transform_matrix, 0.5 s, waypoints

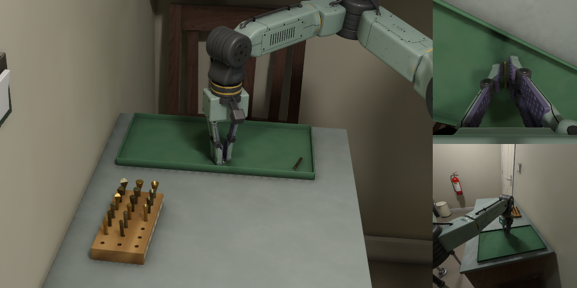R 685 -73 22, 1 -2 -100, 92 40 0, 12. Base. Camera 635 1270 790, 4 -87 -49, -100 -7 4
matrix: -0.396 0.918 0.013 0.685 0.918 0.396 -0.025 -0.073 -0.028 0.002 -1.000 0.022; gripper: 0.012
base: 0.000 0.000 0.000

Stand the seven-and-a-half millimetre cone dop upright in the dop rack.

gripper: 0.000
